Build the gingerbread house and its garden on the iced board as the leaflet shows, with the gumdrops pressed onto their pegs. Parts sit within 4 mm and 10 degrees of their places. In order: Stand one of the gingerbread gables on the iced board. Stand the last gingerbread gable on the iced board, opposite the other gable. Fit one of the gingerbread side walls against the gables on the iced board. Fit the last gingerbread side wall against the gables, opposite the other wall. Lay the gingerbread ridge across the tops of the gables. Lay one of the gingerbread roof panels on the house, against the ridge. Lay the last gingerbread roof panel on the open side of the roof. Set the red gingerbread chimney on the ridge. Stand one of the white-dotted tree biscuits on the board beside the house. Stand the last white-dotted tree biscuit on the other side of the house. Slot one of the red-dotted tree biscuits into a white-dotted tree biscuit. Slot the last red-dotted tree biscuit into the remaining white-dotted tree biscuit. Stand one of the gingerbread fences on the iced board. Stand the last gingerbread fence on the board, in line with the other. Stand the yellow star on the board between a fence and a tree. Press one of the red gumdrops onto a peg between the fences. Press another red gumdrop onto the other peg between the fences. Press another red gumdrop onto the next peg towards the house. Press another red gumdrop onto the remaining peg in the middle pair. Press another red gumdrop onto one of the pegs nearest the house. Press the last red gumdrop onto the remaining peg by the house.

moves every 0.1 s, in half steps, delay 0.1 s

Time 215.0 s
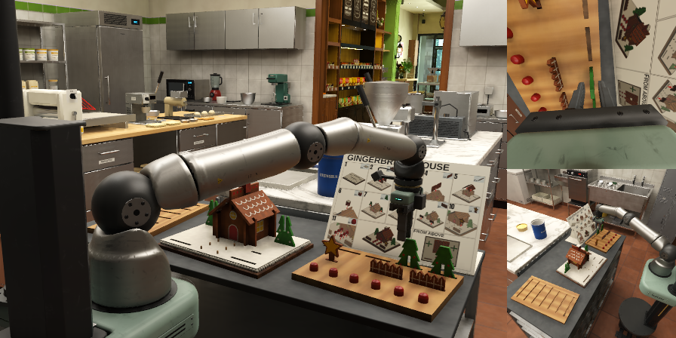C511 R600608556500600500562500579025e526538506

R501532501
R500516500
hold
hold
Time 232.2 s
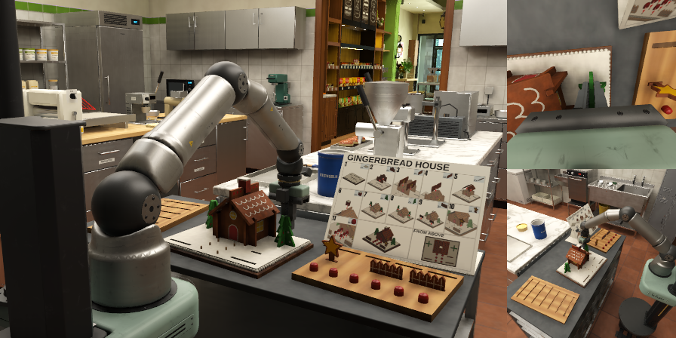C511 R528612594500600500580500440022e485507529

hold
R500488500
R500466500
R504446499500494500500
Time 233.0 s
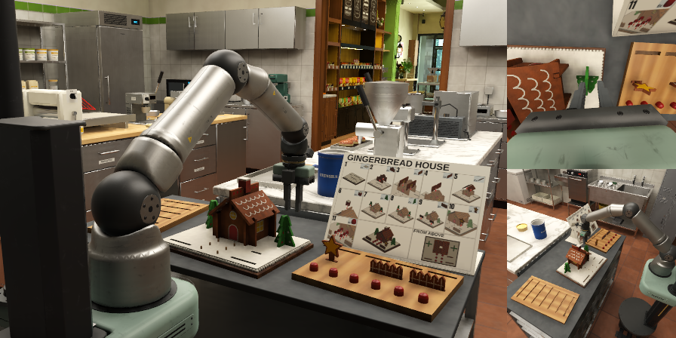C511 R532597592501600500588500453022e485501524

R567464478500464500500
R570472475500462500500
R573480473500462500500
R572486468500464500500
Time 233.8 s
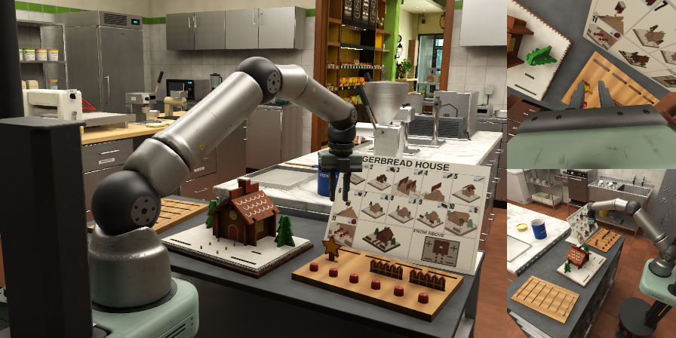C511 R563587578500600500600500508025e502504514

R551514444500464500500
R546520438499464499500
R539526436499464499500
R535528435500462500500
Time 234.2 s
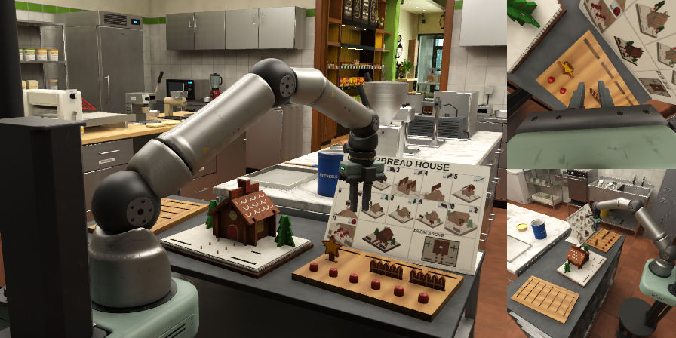C511 R573591565500600500593500536025e509505507

R530532433500462500500
R528536433500464500500
R526536434500464500500
R526540440500464500500
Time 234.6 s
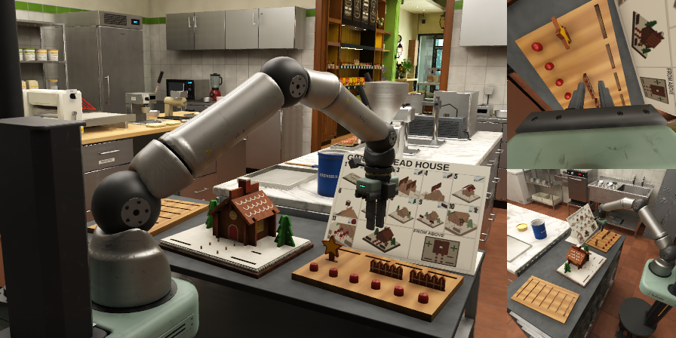C511 R580599550500600500579500561025e515505499

R523542448500466500500
R515538464500474500500
R508526479500484500500
R503516492500492500500
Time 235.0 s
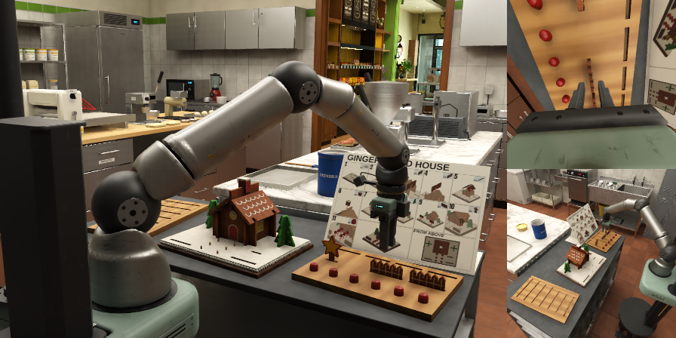C511 R585607540500600500563500578025e520507492

hold
hold
hold
hold
R499522501499500501500
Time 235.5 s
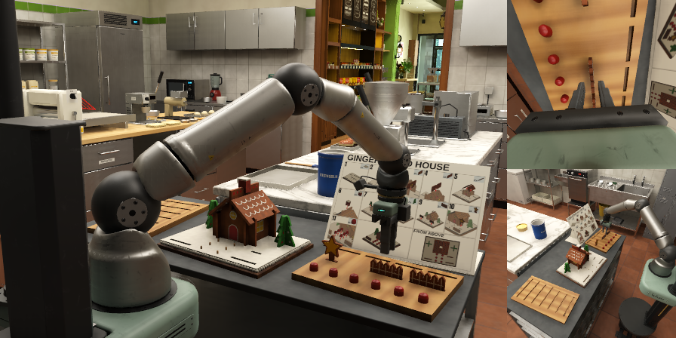C511 R585608539500600500561500579025e521508491

R500542503497500503500
R501552501
R501548499
R500538497
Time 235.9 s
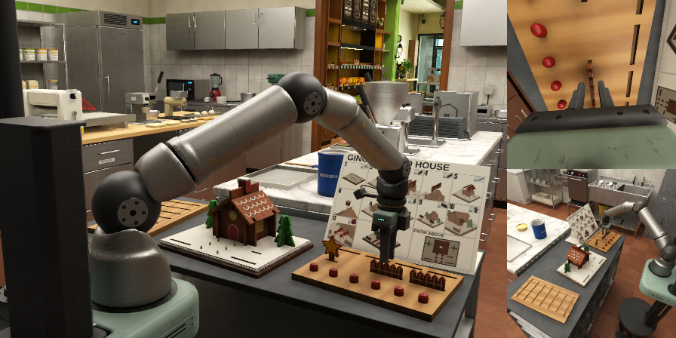C511 R585616540499600499561502579025e523512493

R500526500
R500514500
hold
hold
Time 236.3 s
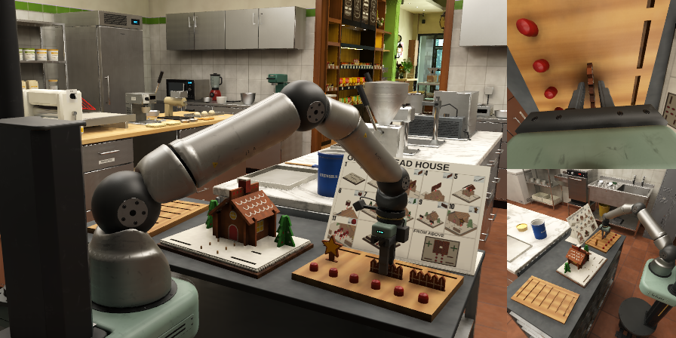C511 R585622540499600499561502579025e524516494

R500498500500500500475
hold
R500500500
hold
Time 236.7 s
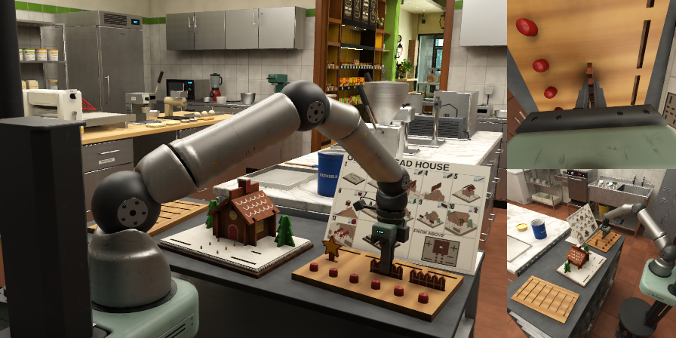C511 R585622540499600499561502579007e524516494

R500496500
R500478500
R497460500
R486454502
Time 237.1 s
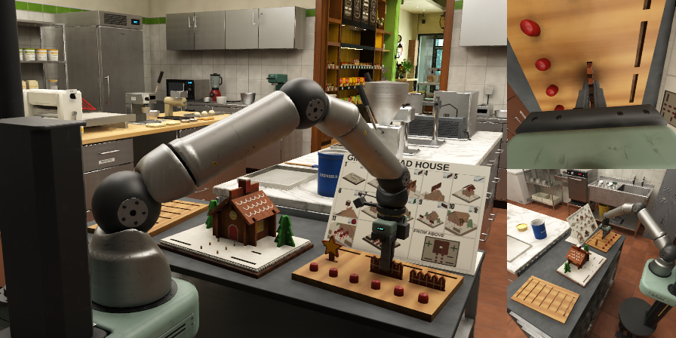C511 R585619540499600499561502579007e524515494

R470458506
R443464510
R420470512
R405478513500500497500e445434508
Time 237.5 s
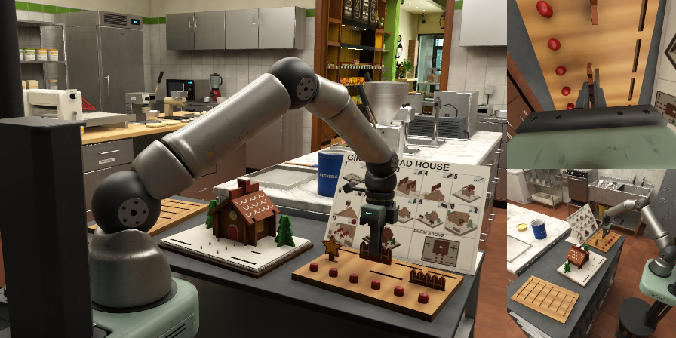C511 R575610541499600499561501579007e518505493

R401486514e439438511
R401492514502500496500e442448508
R401496514502500496500e445454505
R398496517502498496500
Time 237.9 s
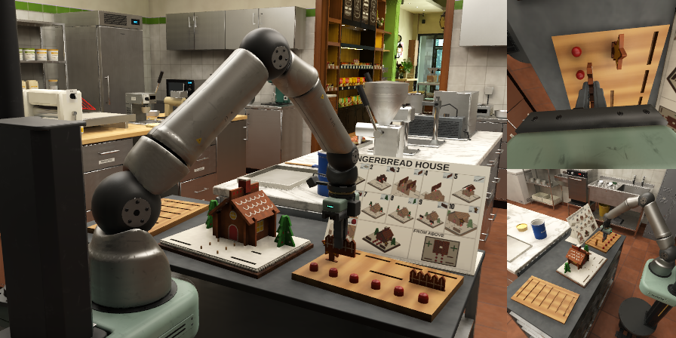C511 R553607544502600500561499579007e505491494

R399498518502498496500
R399500521502500496500
R400500522
R402500527500500497500
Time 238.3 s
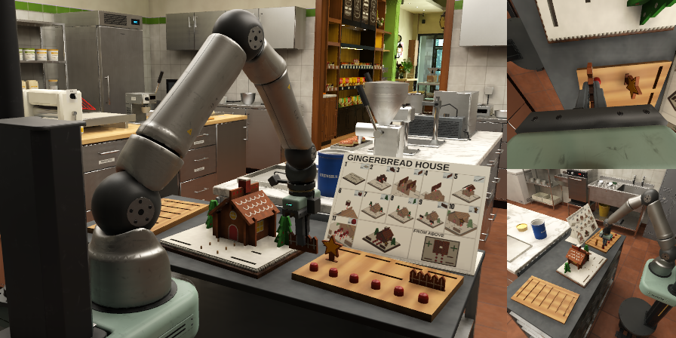C511 R530607548506600501561495579007e493483497

R403500531502500496500
R403500537502498496500
R405500539502498496500
R408498542502500496500
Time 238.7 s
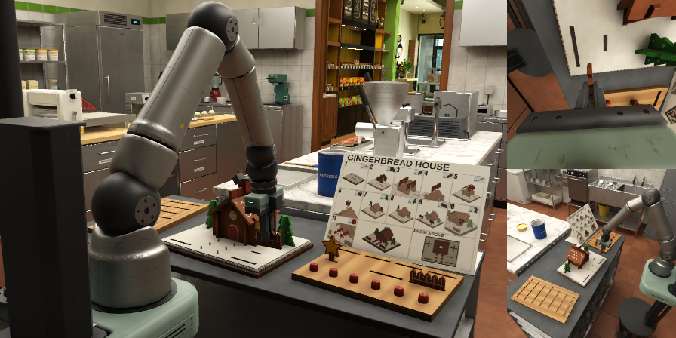C511 R509607556509600502560493580007e480479501

R409498544502500496500
R409500549503498497500
R411500554503498497500
R415500555502500496500
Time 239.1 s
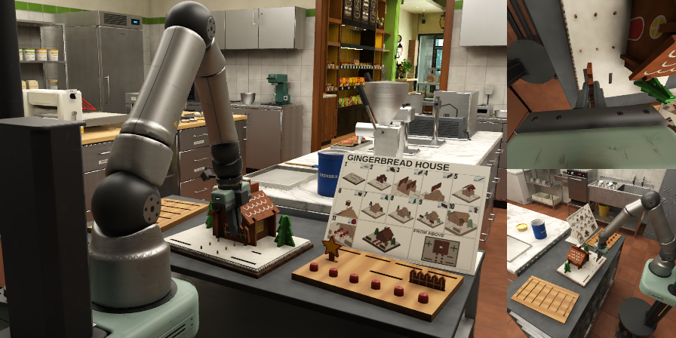C511 R488607566512599504559489580007e469478507

R415500558503500494500
R416500560503498494500
R416500560502498496500
R416504560
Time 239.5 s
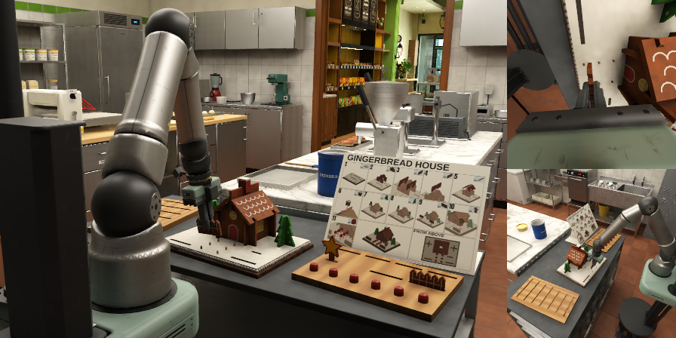C511 R469607579516598506558486580007e457481515

R419508557501500499500
R431514549
R446520537501500499500
R470518520
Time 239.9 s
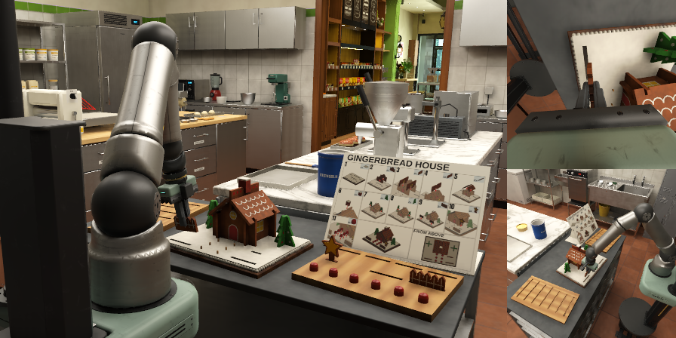C511 R452609591518598506558485580007e448487523

R488512508
R499506501
hold
hold
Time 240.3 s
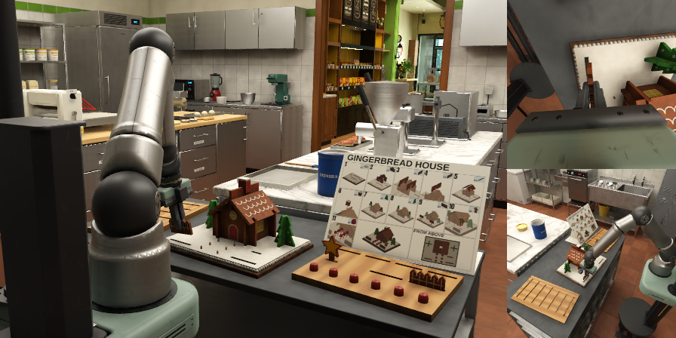C511 R450611593518598507558484580007e446489526

hold
R500514500
R500528500
R500528500
R499518499
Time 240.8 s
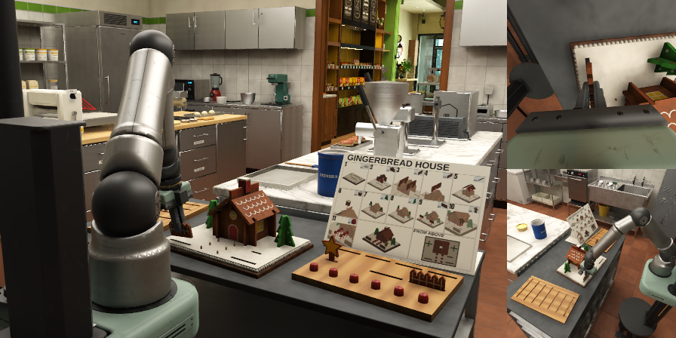C511 R450615593518598506558484580007e446491527

R496510496
R493504496499500501500
R493502501491500505500
R493506507486502511500
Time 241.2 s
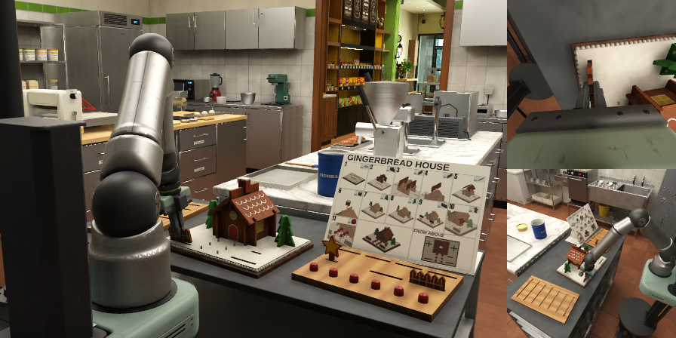C511 R449617592518598506558484580007e445492528

R497510506487502518500
R501508501494500522500
R501508501501500518500
R500508500505500511500
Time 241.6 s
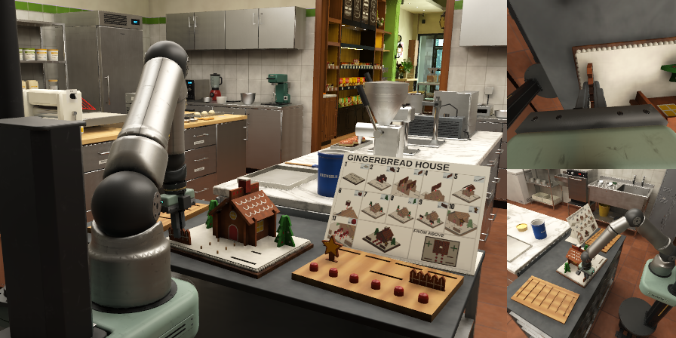C511 R449619593505600498560499580007e454496531

R500508500
R500508500
R500506500
hold
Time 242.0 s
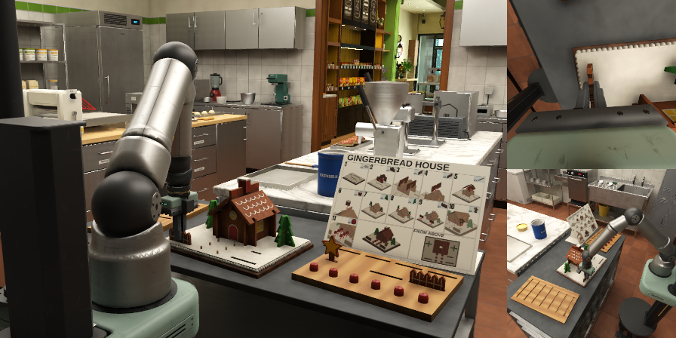C511 R449620593500600500560500580007e457497531

hold
R500502500500500500515
hold
hold
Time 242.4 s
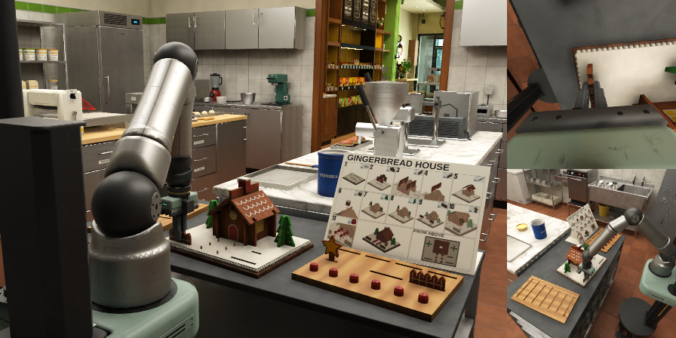C511 R449621593500600500560500580022e458497531

hold
R501488499
R501466499e495480486
R507454496e496472479
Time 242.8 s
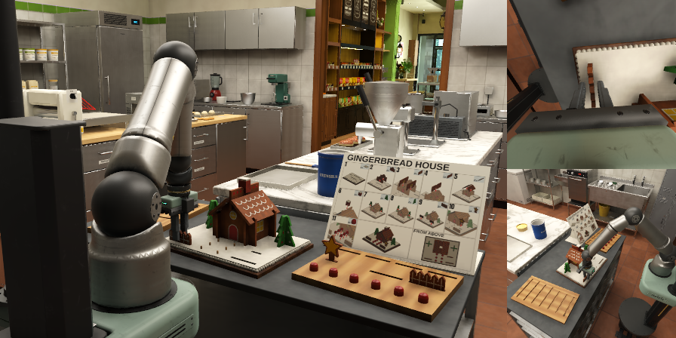C511 R449619593500600500560500580022e458496530

R517454489
R538460476
R558466459
R572474449
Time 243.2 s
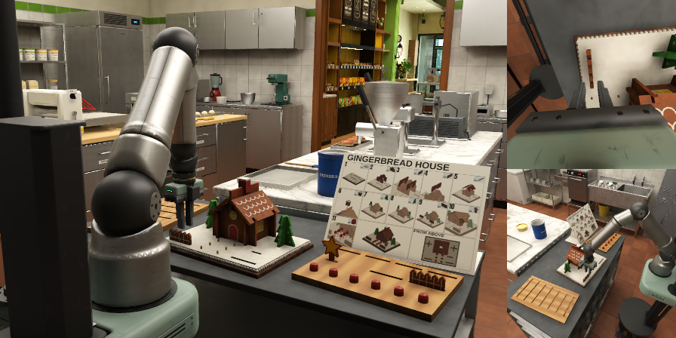C511 R455609589500600500560499580022e459489524

R578482443
R581488440
R585492439
R585496439
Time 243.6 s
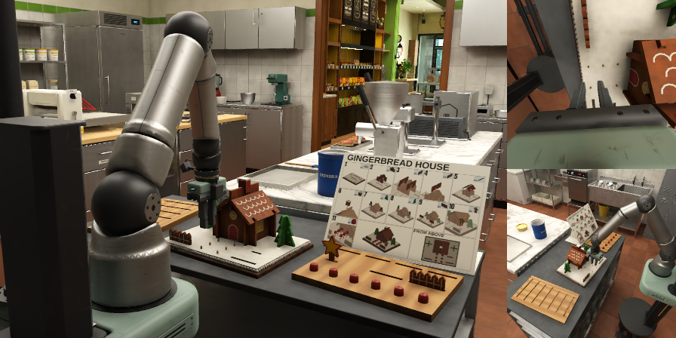C511 R473605576500600500560500580022e467482514

R585498439
R585498442500502500500
R587500443
R588498445
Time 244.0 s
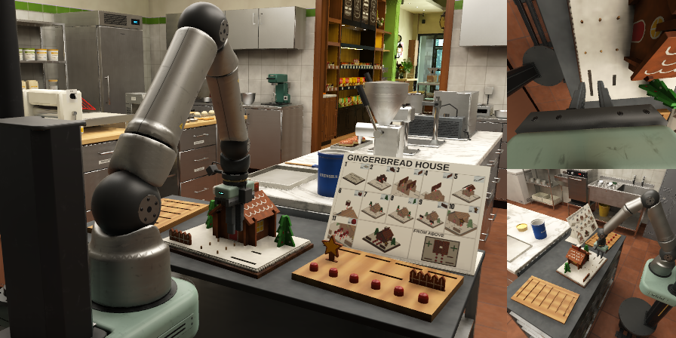C511 R492605563500600501560500580022e475479505

R589498446
R592500449
R592500452
R592498455
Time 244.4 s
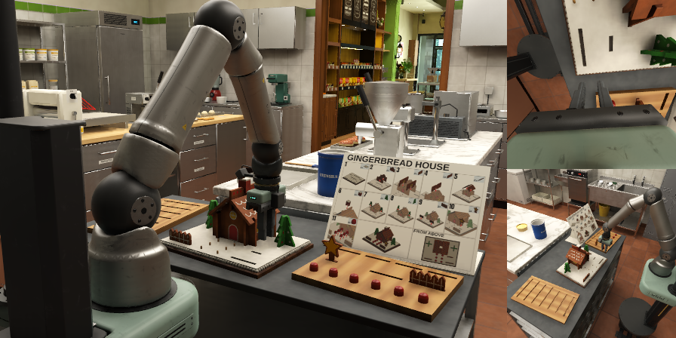C511 R512605551500600501560500580022e484478498

R595498458
R597498461
R597498463
R597498466499502499500
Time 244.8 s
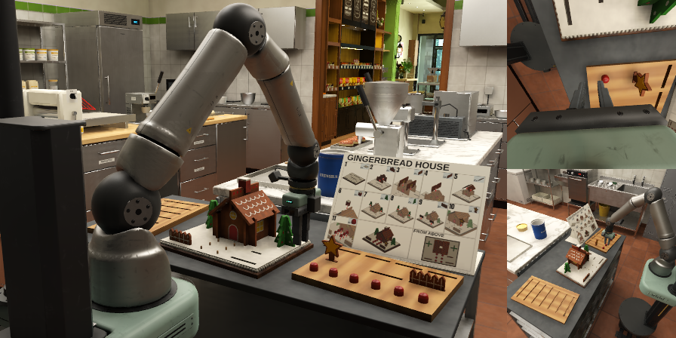C511 R534604542500600500560500580022e493481492

R599500468
R600500472
R600498475
R600498478
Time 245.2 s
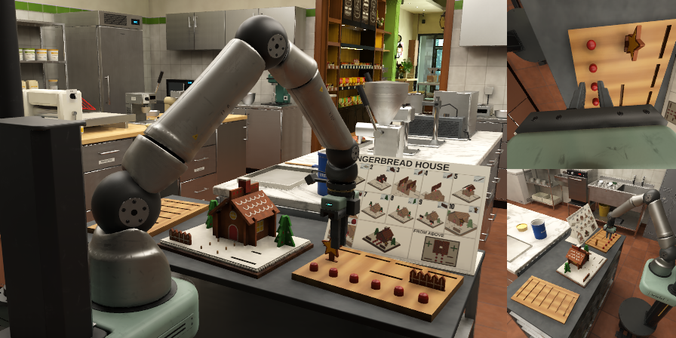C511 R556604535500600500561500579022e504486488

R601500476
R601500476
R601500479
R601502479
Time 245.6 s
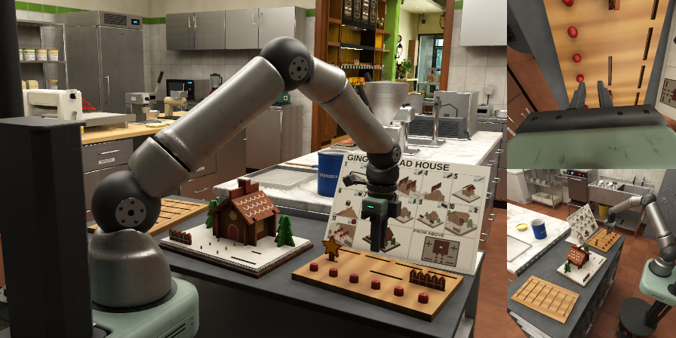C511 R579603530500600500561500579022e515496485

R603504478
R591510480
R574520485
R550520489
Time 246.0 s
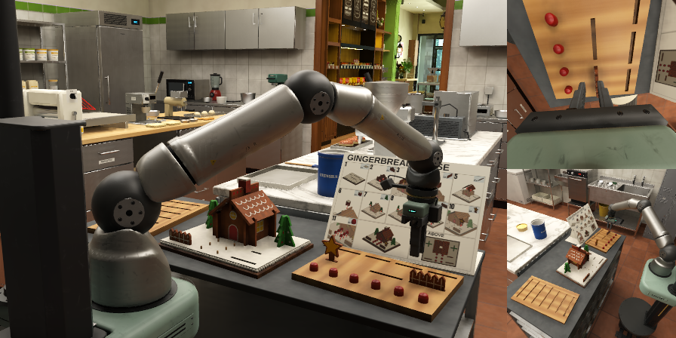C511 R600605525500600500561500579022e525511484

R524516494
R507508499
hold
hold
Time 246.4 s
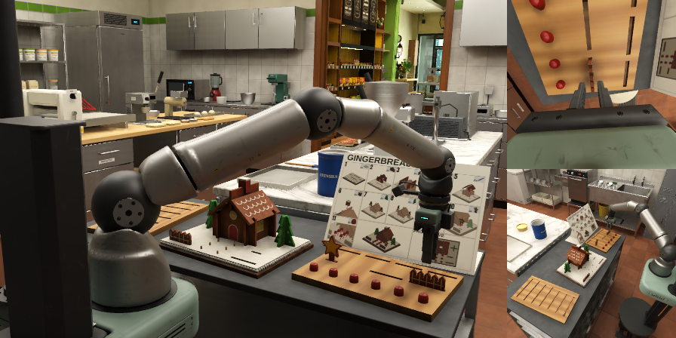C511 R605608524500600500561500579022e529519485

R500500500
hold
R500512500
R500532500
R500548500
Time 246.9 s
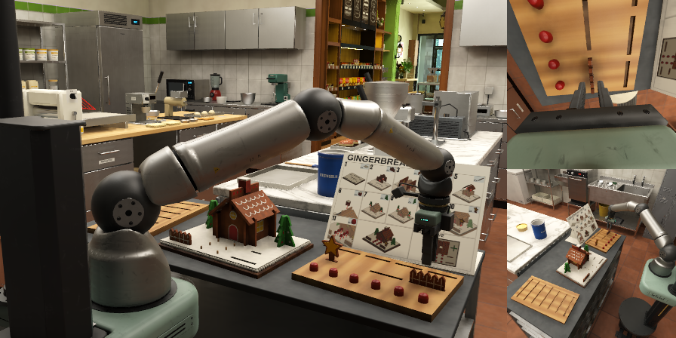C511 R605610524500600500561500579022e529519485

R500552500
R500544500
R500532500
R500518500
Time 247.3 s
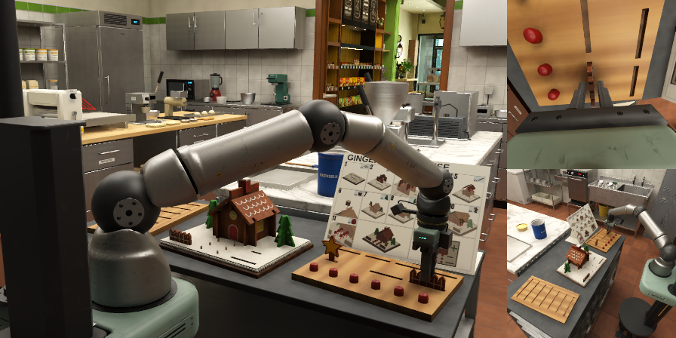C511 R605620524500600500561500579022e531525486

hold
hold
R500500500500500500478
hold
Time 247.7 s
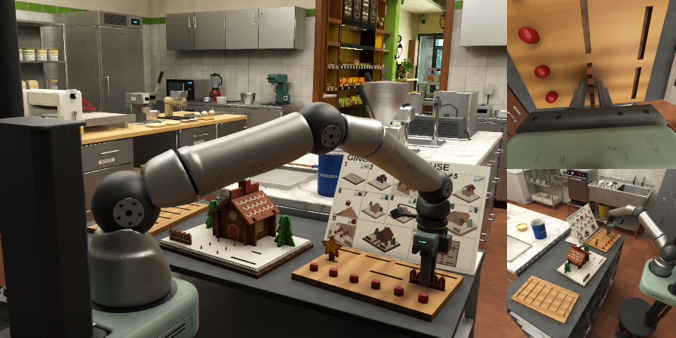C511 R605622524500600500561500579022e532526486

hold
hold
R500496500
R500478500
R499458501
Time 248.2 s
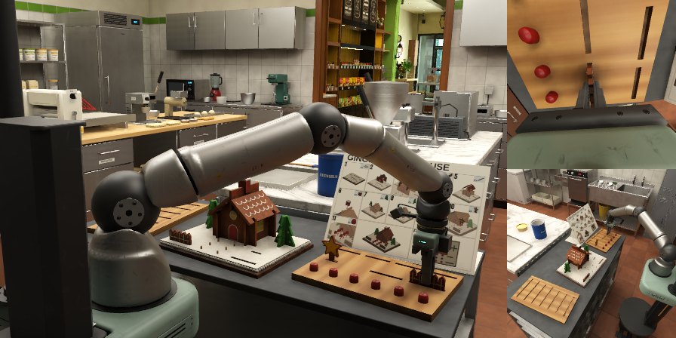C511 R605622524500600500561500579007e532526486

R487454504
R470458509
R444464517501500501500
R421468524
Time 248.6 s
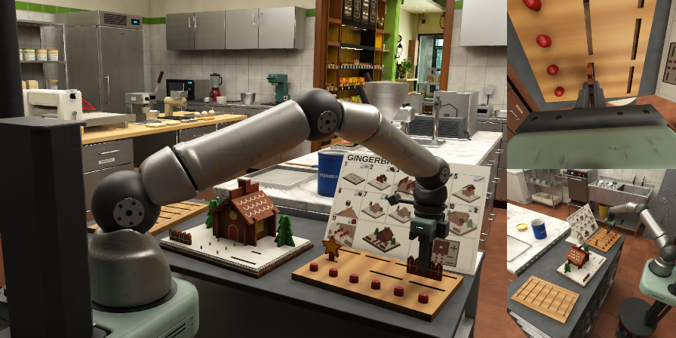C511 R602613525500600500561500579007e529518485

R407478530504500502500
R401486532506500500500e450430506
R400492531506500500500e450438508
R399494532506500500500
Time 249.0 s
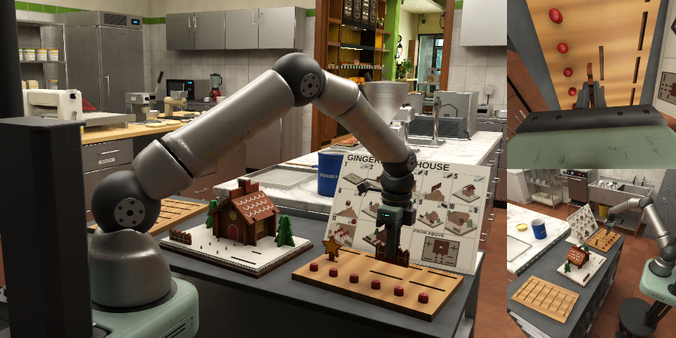C511 R582608531501600503561497579007e519501486

R401496532506500500500
R400498534506500500500
R399500532507500502500
R400500531507498502500
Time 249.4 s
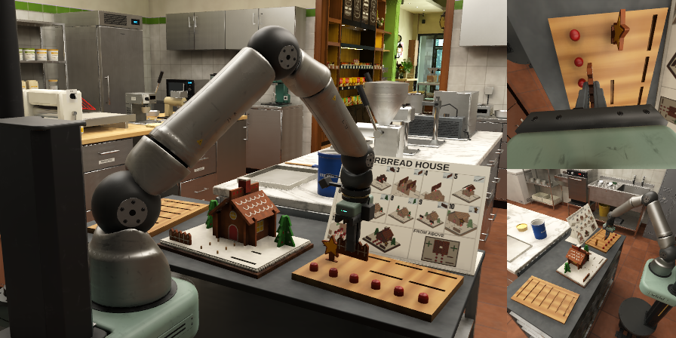C511 R560607538501600508561493579007e508490487

R400498531506498500500
R399498532506500500500
R399500532506500500500
R400500534506500500500
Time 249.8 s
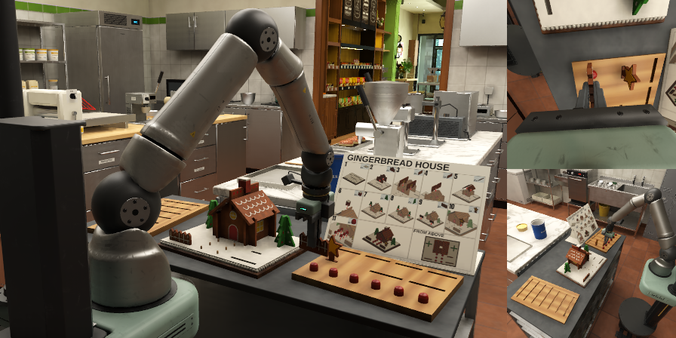C511 R537607546501599513561489579007e498483489

R400500534506500500500
R399500532506500500500
R400502531504500502500
R404506530504498502500
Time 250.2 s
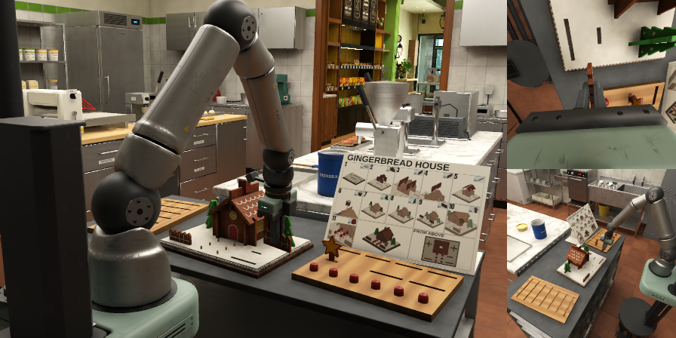C511 R514607553502599517561486578007e488478493

R420516526
R439520519
R466518510
R487512504
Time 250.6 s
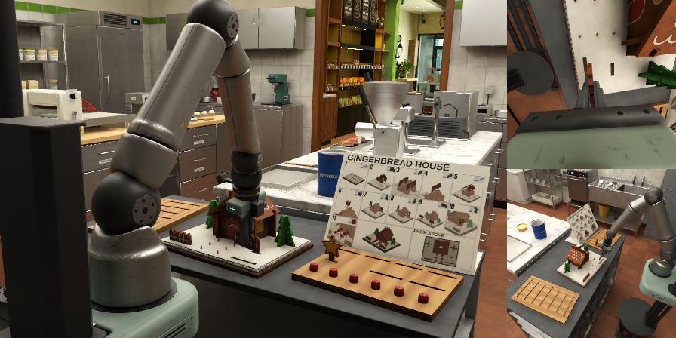C511 R496610558501598519560484578007e480477499

hold
hold
R500500500
hold
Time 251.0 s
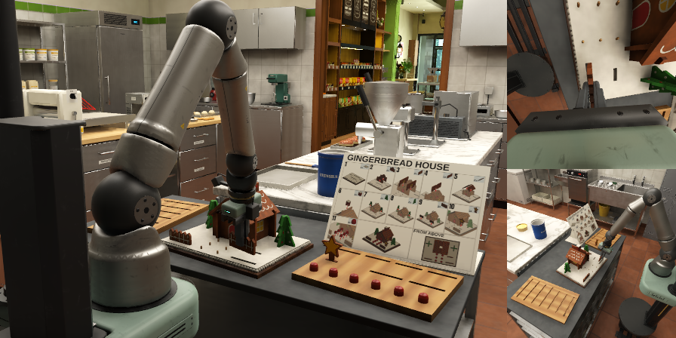C511 R494611559501598519560485578007e480478500

R500504500
R500516500
R500528500499500499500
R500526500
R500516500
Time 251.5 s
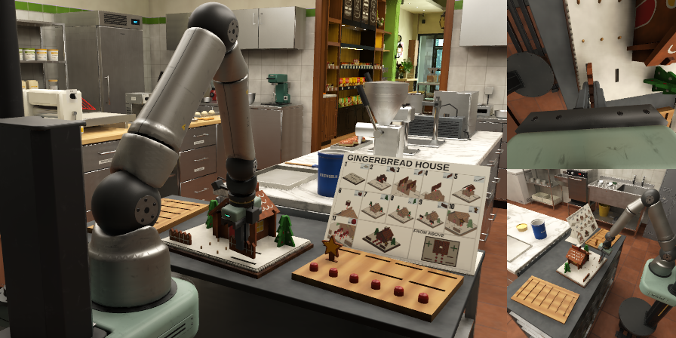C511 R495615559501598518560485578007e480480503

R499508496
R497504491
R502504493493500504500
R507504496486498508500
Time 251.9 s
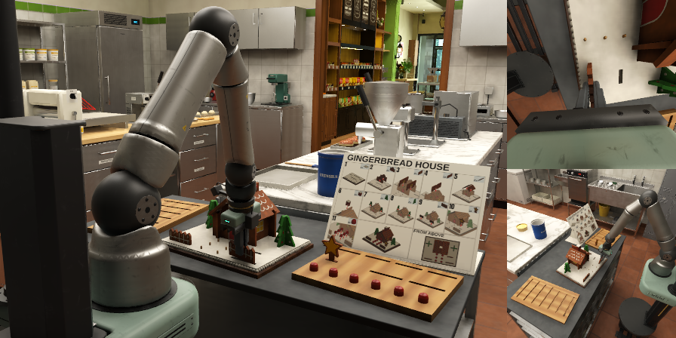C511 R494617558501598519560484578007e481481505

R507508499480498508500
R504508502477500502500
R501510501482500495500
R501510501490500493500
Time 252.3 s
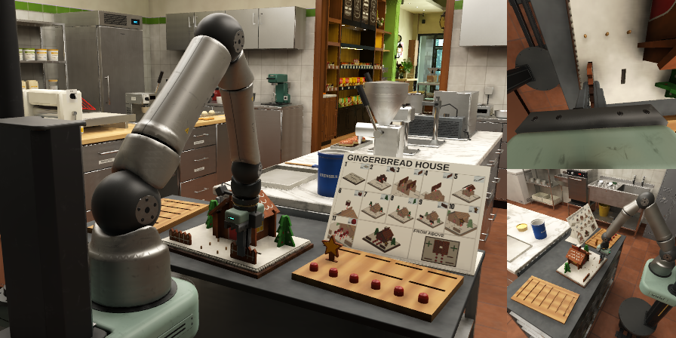C511 R495618558497600504560498580007e483484508

R500508500497500494500
R500508500
hold
R500502500
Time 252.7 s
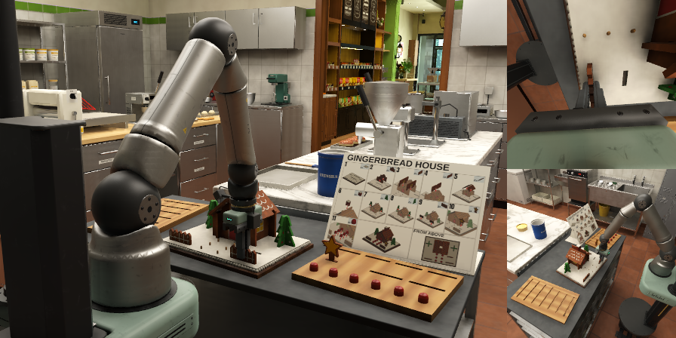C511 R495620559501600500560499580007e480485512

hold
hold
R500500500500500500515
hold
hold
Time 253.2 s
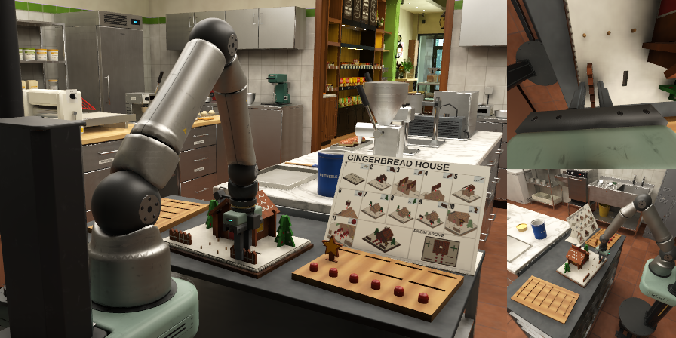C511 R495621559501600500560499580022e480485512

hold
R500496500
R500480500
R503460500
R511452500
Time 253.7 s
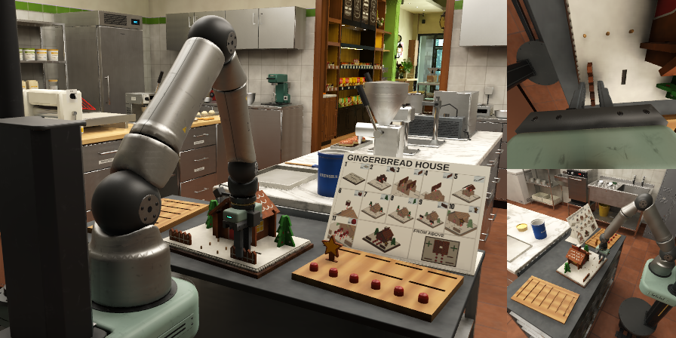C511 R495617559501600500560499580022e479484511

R524452502e494480476
R545454504e504488477
R566458506
R585466506499502501500
